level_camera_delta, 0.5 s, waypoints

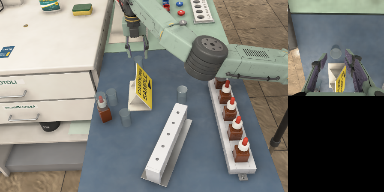R -75 628 861, 0 100 0, 100 0 0, 52. Base. Camera 715, -6 71 70, 100 8 0

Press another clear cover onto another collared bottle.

R500541501
